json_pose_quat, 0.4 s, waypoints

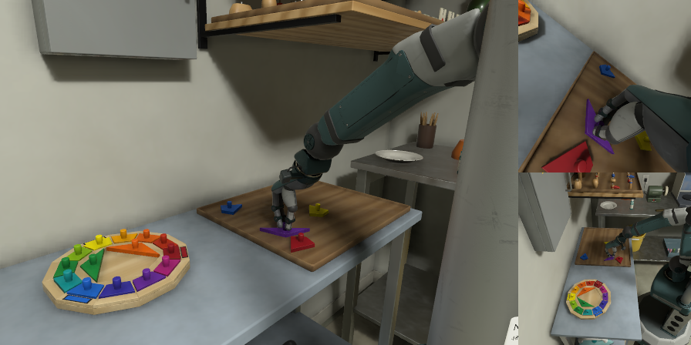R 485 146 33, -5 -1 -100, 96 29 -5, 6, tips 15 34 124, 24 54 126, 7 56 126. Base. Camera -216 356 367, 94 -20 -28, -20 -98 1
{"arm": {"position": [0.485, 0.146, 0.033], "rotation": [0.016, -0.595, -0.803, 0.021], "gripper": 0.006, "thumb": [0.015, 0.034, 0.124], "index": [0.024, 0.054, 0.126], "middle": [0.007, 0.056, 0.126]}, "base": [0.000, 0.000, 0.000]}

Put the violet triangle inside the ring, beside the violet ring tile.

{"arm": {"position": [0.485, 0.146, 0.036], "rotation": [0.017, -0.594, -0.804, 0.021], "gripper": 0.000, "thumb": [0.015, 0.038, 0.123], "index": [0.023, 0.054, 0.125], "middle": [0.007, 0.054, 0.125]}}
